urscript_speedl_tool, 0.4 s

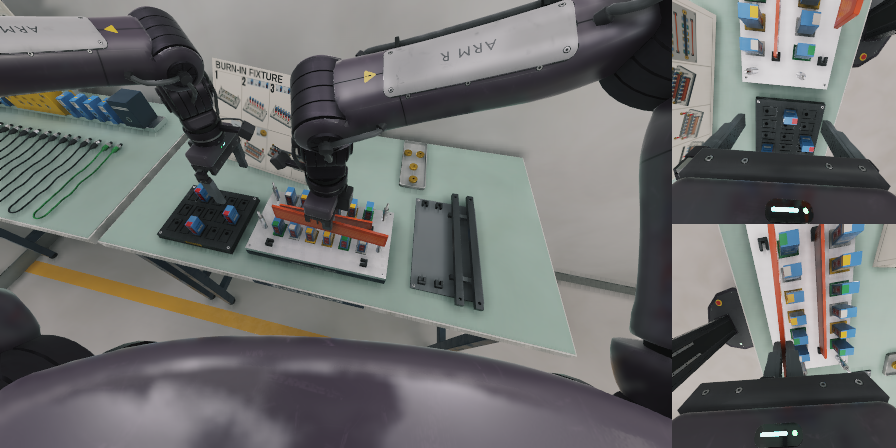R -16 427 279, 0 100 0, 30 0 95, 5. L -251 425 400, 1 100 0, -23 0 -97, 110. Base. Camera 603, 0 84 54, 100 0 0

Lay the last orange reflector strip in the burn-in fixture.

speedl(in_tool([0.075, -0.035, 0.059, 0.01, -0.02, -0.15]), a=5) # right
rq_move(255) # right
speedl(in_tool([0.000, 0.000, 0.000, 0.00, 0.00, 0.00]), a=5) # left
rq_move(1) # left
set_base([0.000, 0.000, 0.000])
